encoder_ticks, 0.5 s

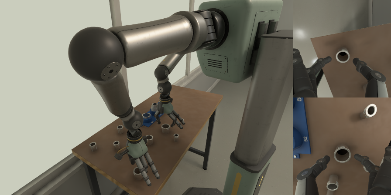R joints 75 -14 -117 87 -67 -13 -13, 320 121 59, -2 -2 -100, -91 -41 2, 63, tips 0 -41 145, 23 102 129, 0 39 146, -23 102 129. L joints 68 99 -126 128 -38 -28 -76, 169 438 66, -2 1 -100, 100 0 -2, 55, tips 0 38 145, 23 -103 129, 0 -35 146, -23 -101 130. Torso joints 933. Base. Camera -272 716 645, 71 -55 -44, -63 -77 -5
2897,1891,719,3035,1287,1903,1899,63,0,-41,145,23,102,129,0,39,146,-23,102,129,2819,3176,614,3499,1614,1727,1182,55,0,38,145,23,-103,129,0,-35,146,-23,-101,130,933,0,0,2048

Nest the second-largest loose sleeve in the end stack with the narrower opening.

2886,1883,694,3012,1312,1904,1887,47,0,-33,145,23,103,129,0,30,146,-23,103,129,2819,3175,614,3499,1615,1727,1182,56,0,38,145,23,-103,130,0,-36,146,-23,-103,129,933,0,0,2048
